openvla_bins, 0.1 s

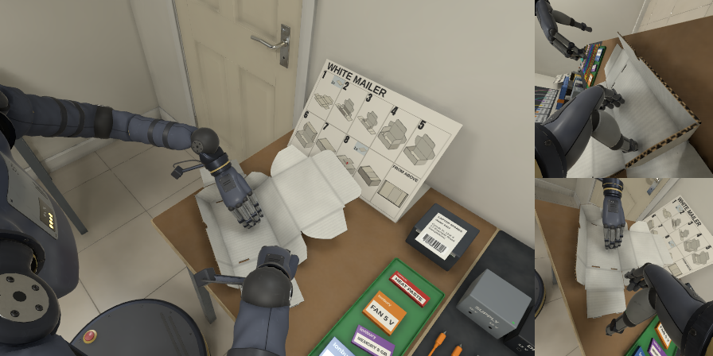R 1 215 692, 0 66 75, 17 -74 66, 85, tips 15 -12 123, 18 102 125, 4 73 119, -13 82 122, -27 92 108. L -67 94 923, 34 55 76, -37 -67 64, 79, tips 11 2 124, 19 -92 126, 4 -91 125, -13 -95 121, -28 -95 107. Base. Camera 1569, 1 -67 -75

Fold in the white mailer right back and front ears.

128 128 128 128 128 128 190 128 128 128 128 128 128 129 127 124 128 127 117 129 122 112 128 128 128 128 128 128 169 128 128 128 128 128 128 128 128 128 128 128 128 128 128 128 128 128 128
